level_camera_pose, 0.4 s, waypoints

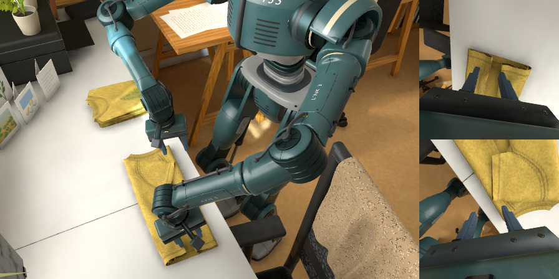R -95 858 722, 18 98 4, -98 18 -10, 55. L -43 892 448, 20 98 9, -90 22 -39, 42. Base. Camera 931, 1 75 66, 100 -1 0
R476715430518598504402518490055 L489723362520598509410522461042 B500500500

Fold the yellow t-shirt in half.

R466714431516599501405515526052 L487726359519598509410521461042
